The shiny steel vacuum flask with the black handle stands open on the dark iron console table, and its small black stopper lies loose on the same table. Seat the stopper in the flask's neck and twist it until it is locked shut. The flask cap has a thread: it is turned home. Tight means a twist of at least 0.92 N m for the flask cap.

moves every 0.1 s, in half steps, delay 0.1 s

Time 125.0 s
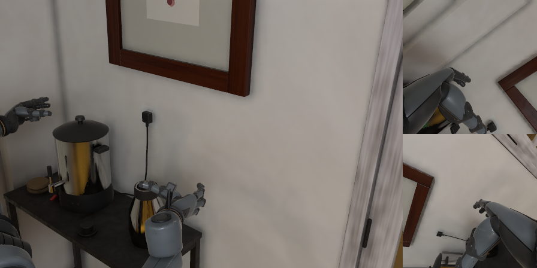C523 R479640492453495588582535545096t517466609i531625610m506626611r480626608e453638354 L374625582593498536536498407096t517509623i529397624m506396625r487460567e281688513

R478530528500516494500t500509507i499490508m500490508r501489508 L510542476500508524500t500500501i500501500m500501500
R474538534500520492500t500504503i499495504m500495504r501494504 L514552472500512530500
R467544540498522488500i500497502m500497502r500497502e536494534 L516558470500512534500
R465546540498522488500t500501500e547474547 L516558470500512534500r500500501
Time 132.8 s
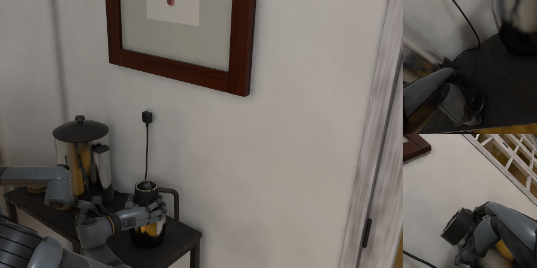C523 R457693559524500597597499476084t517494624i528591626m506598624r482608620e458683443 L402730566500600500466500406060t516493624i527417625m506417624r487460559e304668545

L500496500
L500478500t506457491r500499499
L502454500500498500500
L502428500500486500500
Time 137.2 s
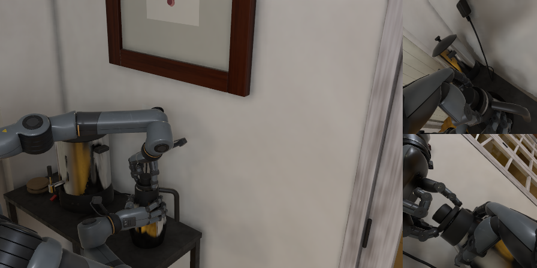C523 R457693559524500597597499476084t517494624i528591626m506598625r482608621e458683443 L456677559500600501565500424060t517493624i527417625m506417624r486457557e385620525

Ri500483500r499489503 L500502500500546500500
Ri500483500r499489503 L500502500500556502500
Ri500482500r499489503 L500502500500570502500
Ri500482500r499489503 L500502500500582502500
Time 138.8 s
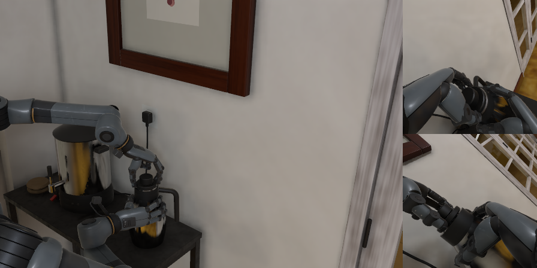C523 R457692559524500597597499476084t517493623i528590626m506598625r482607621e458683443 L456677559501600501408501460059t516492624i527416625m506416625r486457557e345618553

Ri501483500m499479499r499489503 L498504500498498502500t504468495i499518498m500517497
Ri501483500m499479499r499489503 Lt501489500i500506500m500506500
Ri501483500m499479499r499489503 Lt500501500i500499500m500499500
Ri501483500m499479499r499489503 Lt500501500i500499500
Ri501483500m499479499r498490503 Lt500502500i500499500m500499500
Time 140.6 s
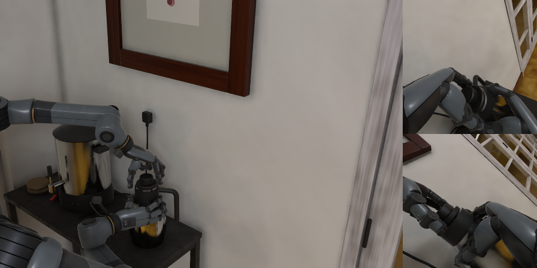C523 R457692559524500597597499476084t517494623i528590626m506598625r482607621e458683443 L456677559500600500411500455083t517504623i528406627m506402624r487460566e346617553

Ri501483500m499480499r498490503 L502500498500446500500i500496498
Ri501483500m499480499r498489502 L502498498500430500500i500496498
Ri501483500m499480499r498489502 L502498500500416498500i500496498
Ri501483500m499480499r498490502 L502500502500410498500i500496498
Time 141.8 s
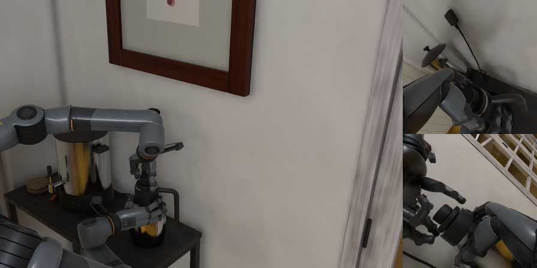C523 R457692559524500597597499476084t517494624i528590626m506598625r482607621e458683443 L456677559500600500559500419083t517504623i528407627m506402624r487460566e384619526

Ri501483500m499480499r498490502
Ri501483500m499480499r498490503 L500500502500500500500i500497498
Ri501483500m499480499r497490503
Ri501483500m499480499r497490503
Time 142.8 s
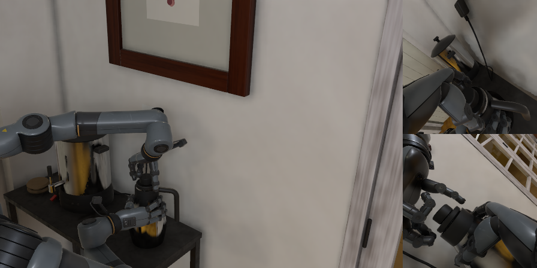C523 R457692559524500597597499476084t517494624i528590626m506598625r482607621e458683443 L456678559500600500566500425085t517504623i528402625m506402624r487460566e386621524

Ri502483500m499480499r497490503
Ri502483500m499480499r497490502 Lt500494500i500505500m500505500
Ri502483500m499480499r497490502
Ri502483500m499480499r497490502 Lt500494500i500504500m500505500
Rt500537502i502483500m499480499r497490503 Lt500494500i500504500m500505500
Ri502483500m499480499r497490503 Lt500494500i500505500m500505500
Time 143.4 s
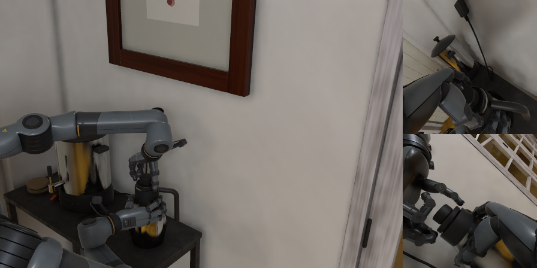C523 R457692559524500597597499476084t517494624i528590626m506598625r482607621e458683443 L456678559500600500566500425074t517498623i528407625m506407624r487460566e386621524

Ri502483501m499480499r497490503 Lt500494500m500505500
Ri502483501m499480499r497490502 Lt500499500i500504500m500505500
Ri502483500m499480499r497490502 Li500505500m500505500
Ri502483500m499480499r497490502 Lt500501500m500505500
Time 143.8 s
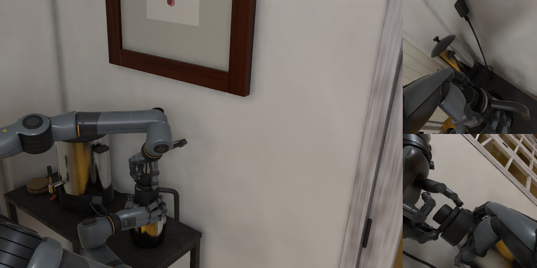C523 R457692559524500597597499476084t517494624i528590626m506598625r482607621e458683443 L456678558500600500566500425065t517494623i527413625m506414624r487460566e386621524

Ri502483500m499480499r497490502 Lt500499500i500499500m500501500
Ri502483500m499480499r497490503 Lt501482500i500506500m500506499r500500499
Ri502483500m499480499r497490503 Lt502466496i499513499m500513497r500500497
Ri502483500m499480499r497490503 Lt503456491i498520498m500519496
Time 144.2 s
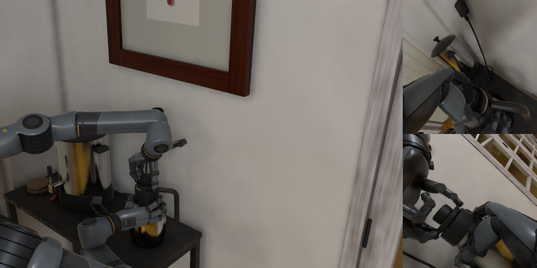C523 R457692559524500597597499476084t517494624i527590626m506598625r482607621e458683443 L456678558500600500566500425062t517493624i527415625m506415624r487460566e386621524

Ri502483500m499480499r497490502 Lt503458491i498520498m500520496r500500497
Ri502483500m499480499r497490502 Lt504458490i498522497m500521495r500500497
Ri502483500m499480499r497490502 L500502502r500500497
Ri502483500m499480499r497490502 Lr500500497
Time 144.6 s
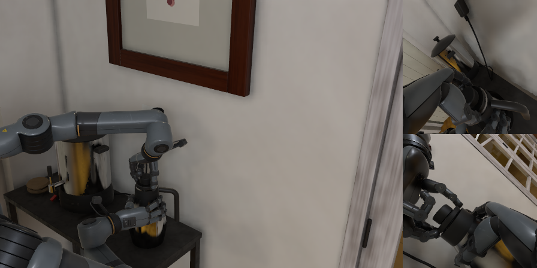C523 R457692559524500597597499476084t517494624i527590626m506597625r482606621e458683443 L456678558500600500567500425060t516491624i527415625m506416624r487460562e386621524

Ri502483500m499480499r497490503
Ri502483500m499480499r497490503 L500502502500514500500r500499497
Ri502483500m499480499r497490503 L500502502500538500500
Ri502483500m499480499r496490502 L500502504502564502500
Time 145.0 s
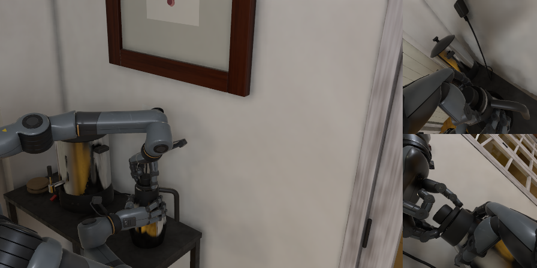C523 R457692559524500597597499476084t517494624i527590626m506597625r482607621e458683443 L456678558500600500561500421059t516491624i527415625m506416624r487459558e382618528

Ri502483500m499480499r496490502 L500502504502582502500r500499499
Ri502483500m499480499r496490502 L500502502500592502500
Ri502483500m499480499r496490503 L502502502500596502500
Ri502483500m499480499r496490503 L502502502500598500500
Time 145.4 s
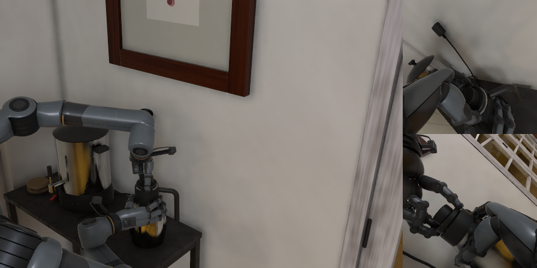C523 R457692559524500597597499476084t517494624i527590626m506598625r482606621e458683443 L456678559500600500505500400059t516491624i527415625m506416624r487458557e367611540

Ri502483500m499480499r496490503 L500502500500598500500
Ri502483500m499480499r496490502 L500502500502596500500
Ri502483500m499480499r496490502 L502504500502596500500
Ri502483500m499480499r496490502 L502504500500590500500
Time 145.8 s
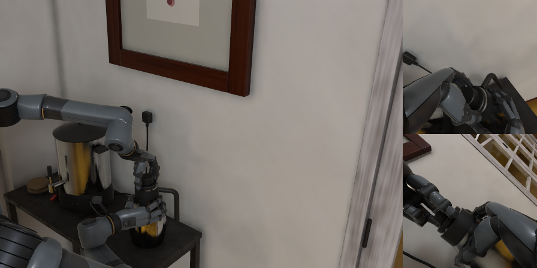C523 R457692559524500597597499476084t517494624i527590626m506597625r482606621e458683443 L456678559500600500438500421059t516491624i527415625m506416624r487458557e351612550

Ri502483500m499480499r496490503 L500504500500576500500
Ri502483500m499480499r496490503 L502502500500552500500
Ri502483500m499480499r496490503 L502502500500526500500
Ri502483500m499480499r496490502 Lt506459490r500499499
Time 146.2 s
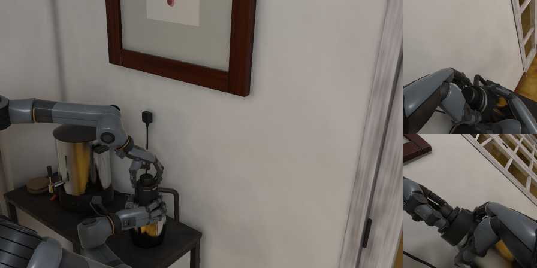C523 R457692559524500597597499476083t517494624i527590626m506597625r482607621e458683443 L456678559500600500409500459059t516491624i527415625m506416624r487458557e346618553

Ri502483500m499480499r496490502
Ri502483500m499480499r496490502
Ri502483500m499480499r496490503 Lt503478497i499511499m500511498
Ri502483500m499480499r496490503 Lt499500500i500501500m500501500r500501501
R500506500i502483500m499480499r496490503 Lt500501500i500499500m500499500
R500508500i502483500m499480499r496490502 Lt500501500i500498500m500498500
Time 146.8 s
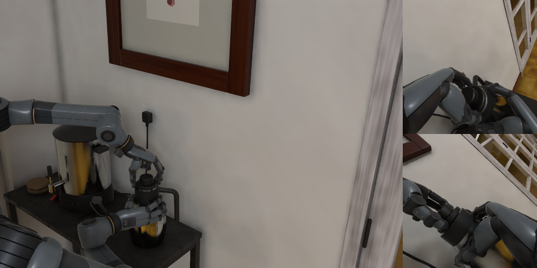C523 R457692559524500597597499476083t517494624i527590626m506597625r482607621e458683443 L456678559500600500408500460062t516493624i527414625m506415624r487458557e345618553

Ri502483500m499480499r496490502 L500502498500494500500t500501500i500498500m500498500
R500510500i502483500m499480499r496490502 L500502500500482500500t500502500i500498500m500498500
Ri502483500m499480499r496490503 L502502500500468500500t501508500i501492500m500492500r500501503
R502512500i502483500m499480499r496490503 L502500502500454500500t501511500i501488500m500485500r500501505
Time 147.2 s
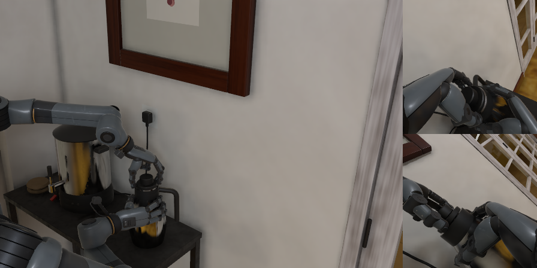C523 R457692559524500597597499476084t518494624i527590626m506597625r482606621e458683443 L456678559500600500412500452067t516495623i527411625m506412624r487458557e347616552

Ri502483500m499480499r496490502 L502498502500438498500i501491500m500489500r500501505
Ri502483500m499480499r496490502 L502500500500422498500t500504500i500497500m500497500r500500506
Ri502483500m499480499r496490502 L504502500500412500500i500502500r500500505
Ri502483500m499480499r496490502 L504500502500410500500t500499500
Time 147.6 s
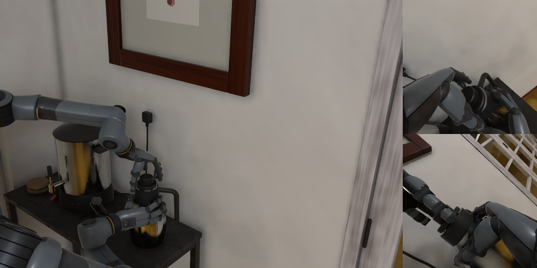C523 R457692559524500597597498476084t518494624i527590626m506597625r482606621e458683443 L456678558501600500446500416088t517505623i528401625m506400625r487459564e357611547

Ri502483500m499480499r496490502 L504500502500410500500m500501500
Ri502483500m499480499r496490502 L502500502500408500500m500501500
Ri502483500m499480499r496490503 L502502500500416502500
Ri502483500m499480499r496490503 L502502500500430502500
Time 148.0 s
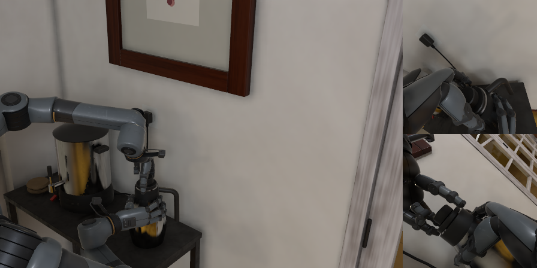C523 R457692559524500597597498476084t518494624i527590626m506597625r482606621e458683443 L456678559501600500510500400086t517504624i528403625m506402625r487459566e372613537

Ri502483500m499480499r496490503 L500502500500452500500
Ri502484500m499480499r496490502 L500502502500478500500
Ri502484500m499480499r496490502
Ri502484500m499480499r496490502
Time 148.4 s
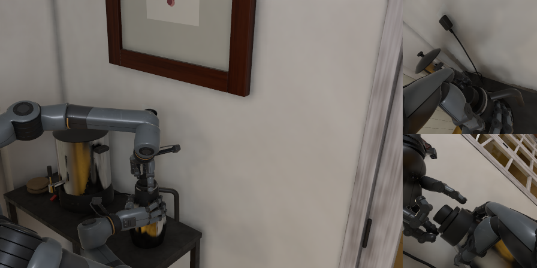C523 R457692559524500597597498476084t518494624i527590626m506597625r482606621e458683443 L456678558500600500538500408085t517504623i528403625m506402625r487459566e377615533

Rt498537502i502483500m499480499r496490502
Ri503483501m499480499r496490502
Ri503484501m499480499r496490503
Ri503483500m499480499r496489503 L502502504
Ri503483500m499480499r496489503
Ri503483500m499480499r496490502
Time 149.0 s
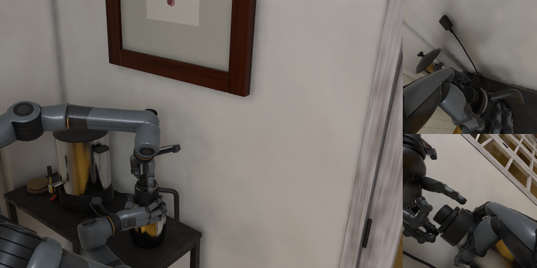C523 R457692559524500597597499476084t518494624i527590626m506597625r482606621e458683443 L456678559500600500538500407085t517504623i528403625m506402625r487459566e377615533

Ri503484500m499480499r496490502
Ri503484500m499480499r496490502
Ri503484500m499480499r496490502 Lt500497500i500503500m500503500
Ri503484500m499480499r496490503 Lt500495500i500505500m500505500
Ri503484500m499480499r496489503 Lt500495500i500505500m500505500
Ri503484501m499480499r496489503 L502502502t500495500i500505500m500505500
Ri503484501m499480499r496490502 Lt500495500i500505500m500505500
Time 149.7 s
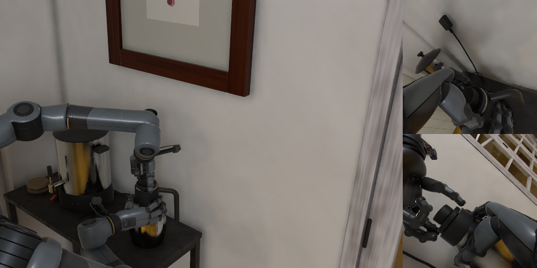C523 R457692559524500597597498476084t518494624i528590626m506597625r482606621e458683443 L456678559500600500538500407074t517499624i528408625m506408625r487459566e377615533

Ri503484501m499480499r496490502 Lt500495500i500505500m500505500
Ri503483500m499480499r496490502 Lt500495500i500505500m500505500
Ri503483500m499480499r496490503 Lt500495500i500505500m500505500
Ri503483500m499480499r496489503 Lt500501500i500505500m500505500
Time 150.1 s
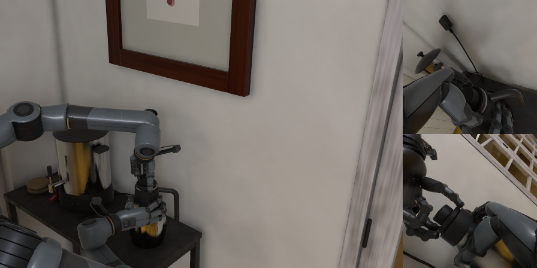C523 R457692559524499597597499476084t518493624i527590626m506597625r482606621e458683443 L456678559500600500538500407064t517494624i527414625m506414625r487459566e377615533

Ri503484500m499480499r496489503 Lt500501500i500500501m500501500
Ri503484500m499480499r496490502 Lt501484500i499507500m500506499r500500499
Ri503484500m499480498r496490502 Lt502467496i499514499m500513497r500500497
Ri503484500m499480498r496490502 Lt503456491i498521497m500519495
Rt497537502i503484501m499480499r496490503 Lr500500497
Ri503484500m499480499r496489503 Lt504458490i498522497m500520495r500500497
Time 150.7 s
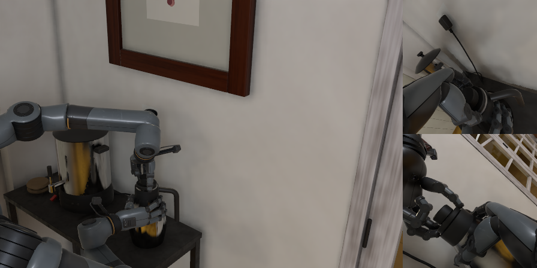C523 R457692559524500597597499476084t518493624i527590626m506597625r482606621e458683443 L456678559500600500538500407060t516492624i527415625m506416624r487459564e377615533

Ri503484500m499480499r496489503
Ri503484500m499480499r496490502 L502502502500502500500r500500497
Ri503484500m499480498r496490502 L502502502500522500500
Ri503484501m499480499r496490502 L502502502500544502500r500499497
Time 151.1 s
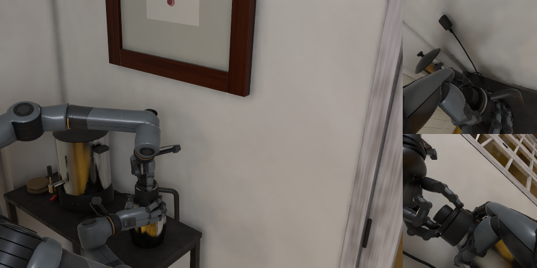C523 R457692559524500597597499476084t518493624i527590626m506597625r482606621e458683443 L456678559500600500536500407060t516491624i527415625m506416624r487459560e376614534

Ri503484501m499480499r496489503 L502502502500564502500
Ri503484501m499480499r496489503 L502502502500576500500
Ri503483500m499480499r496489503 L500502502500570500500r500499498
R500512502i503483500m499480499r495489503 L502502502500556500500
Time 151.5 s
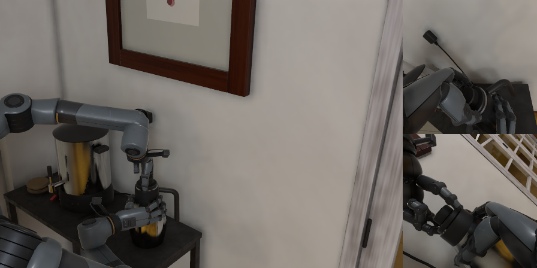C523 R457692559524500597597499476084t517494624i528590626m506597625r482606621e458683443 L456678559500600500489500401059t517491624i527415625m506416624r487458558e364611543

Ri503483500m499480499r495489503 L504502502500534500500
Ri503483500m499480498r495489503 L504502500
Ri503483500m499480498r495489503 Lt497459490i498523497m500519496
Ri503483500m499480498r495489503
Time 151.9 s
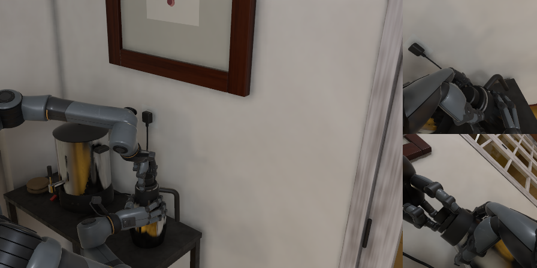C523 R457692559526500597597499474084t518494624i528591626m506598625r482607621e457684444 L456678559500600500470500405059t522491624i527415625m506417624r486457556e361610545

Ri503483501m499480499r495489503 L504502500500506500500
Ri503483501m499479499r495489503 L504502500500516502500
Ri503483501m499479499r495489503 L504502500500528502500t495459490
Ri503482500m499479498r496489503 L504502500500536500500
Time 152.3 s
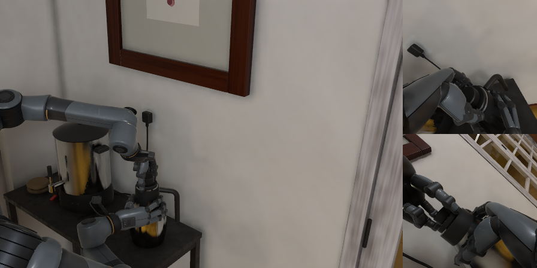C523 R457692559526500597597499474084t518494624i528591626m506598625r482607621e457684444 L456678559500600500465500406059t522491624i527415625m506417624r486457556e359611546

Ri503482500m499479498r496489503 L502502500500536500500
Ri503482500m499479498r496489503 L502502498500524500500
Ri503483501m499479499r496489503 Lt492459490i499523497
Ri503483501m499479499r496489503
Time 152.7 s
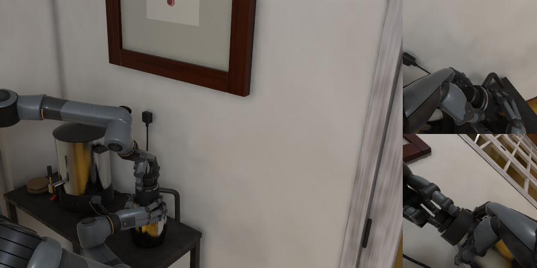C523 R457692559527500596596498473084t518495624i528591626m506598625r482607621e457684444 L456678559500600500450500413059t524491624i527414625m506417624r486457556e356611547

Ri503483501m499479499r496489503 L502502498500508500500t490459490i499523497
Rt498527503i501487501m499484500r497492502 Lt496469494i499518498m500514497
Rt499509501i501495500m500495500r499497501 L502502500500502500500t496489499i500506500m500505499
R500510500t500500499i500501500m500501500r500501500 L504502498500498500500t500501500i500499500m500499500
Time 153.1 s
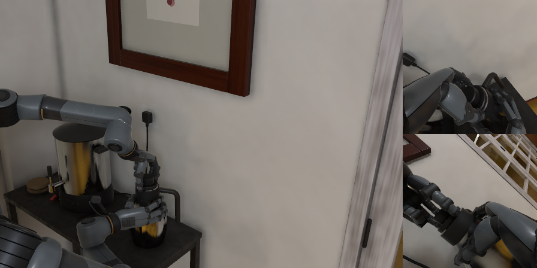C523 R457692559528500596596498472085t518494624i528592626m506599625r482608621e457684444 L456678559500600500451500413060t524491624i527414625m506417624r486457556e356611547

R500506500t500499499i500501500m500501500r500501500 L504502498500500500500t499501500i500499500m500499500
Rt499497499i500501501m500501500r500501499 Lt500502500i500499500m500499500
R500502502t499497499i500501501m500501500r500501499 Lt500502500i500498500m500499500
R498498500t499493497i500504500m500507500r500504497 L500498500t499506500i500495500m500496500r500501502
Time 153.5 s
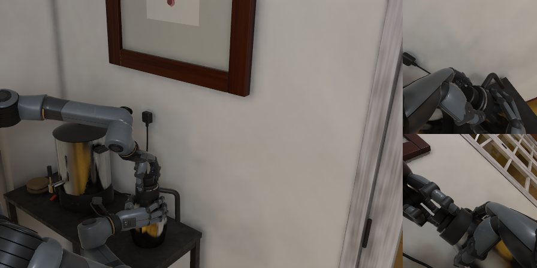C523 R457693559525500597597499475091t518491623i528596626m506601625r482610620e458684443 L456678559500600500451500413065t524494624i527411625m506414624r486457556e356611547

R494498484t499482493i502518493m500515495r499510493 L500482500t496510500i501490500m500489500r500501505
R488498466t499484494i502522490m500514494r499508494 L498464500500502500500t495513500i501489501m500483500r500501505
R485498446t500491496i502516491m500508495r500503498 L494444498502506498500t495509500m500489500r500501506
R483498432t500500499i501505497r500498502 L486434492502508496500i500496500r500501505
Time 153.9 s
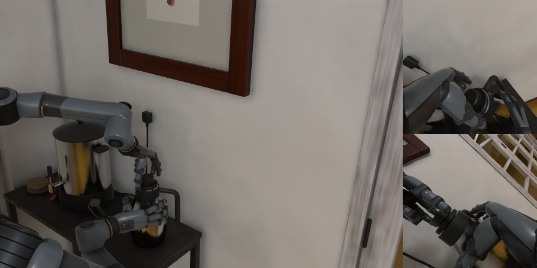C523 R455693552524500597597500476096t517475616i530616618m506616620r481618614e460684438 L456671559501600500449501414092t519508624i529399625m506399625r487459562e355608547

R481492422t500503501i500499501 L462434480506506488500i500499500r500501504
R479488418t500503500i500498501 L440444465512502480500i500501500m500501500
R479482426 L427454457514500476500t499500500r500500501
R483480440i500499500 L425462455514500474500r500500501
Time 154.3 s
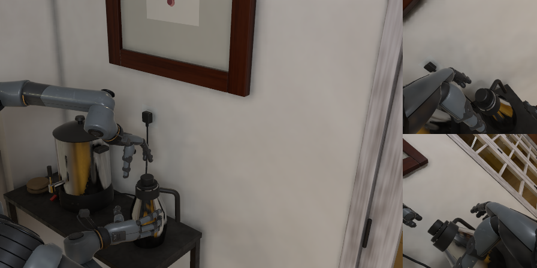C523 R451690536524501597597500476096t517478617i530615618m506616619r481616616e463685425 L446659553514599508448514416092t517508623i529399625m506399625r487460566e339600549

R489482458 L432470461512500478500
R494488472 L444476469510500482500
R498496486 L460484477508500486500e456484493
L472490484504500492500
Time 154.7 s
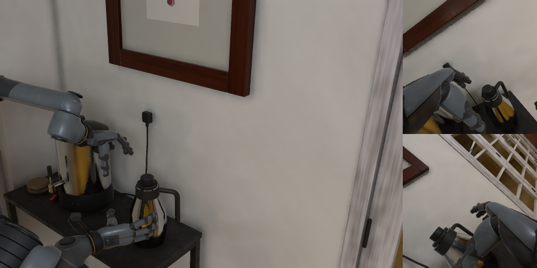C523 R449688529524500597597500476096t517479617i530615618m506616619r481616616e465684421 L434653546528595516451529418092t517508623i529399625m506399625r487460567e325596548

L486494492502500496500
hold
hold
hold
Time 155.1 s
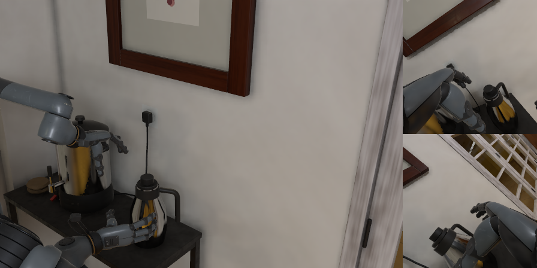C523 R449688529524500597597500476096t517479617i530615618m506616619r481616616e464684421 L432652545530594517452531418092t517508623i529399625m506399625r487460567e323596548

hold
L498498498
hold
hold
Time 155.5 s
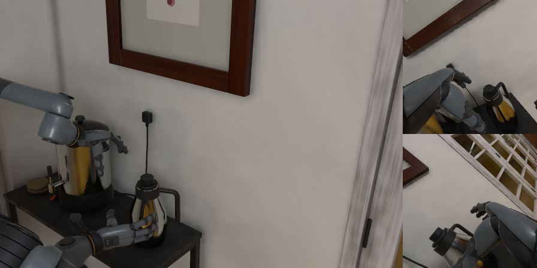C523 R449688529524500597597500476096t517479617i530615618m506616619r481616616e464684421 L432652545530594517452530418092t517508623i529399625m506399625r487460567e323596548

hold
L500500498
hold
hold
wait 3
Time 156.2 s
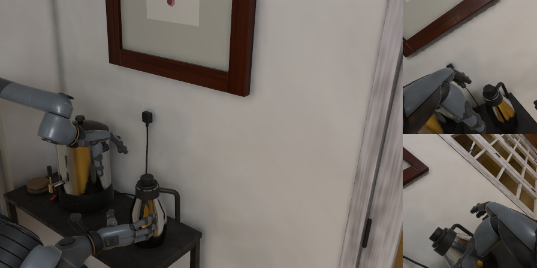C523 R449688529524500597597500476096t517479617i530615618m506616619r481616616e464684421 L432652545530594517452530418092t517508623i529399625m506399625r487460567e323595548

hold
hold
hold
hold
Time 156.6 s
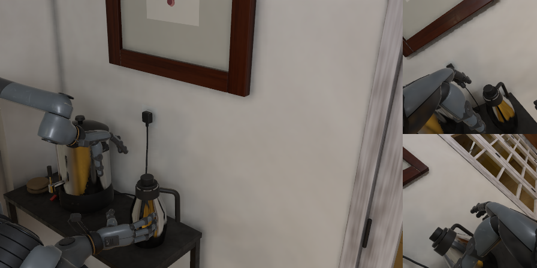C523 R449688529524500597597500476096t517479617i530615618m506616619r481616616e464684421 L432652545530594517452530418092t517508623i529399625m506399625r487460567e323595548

done
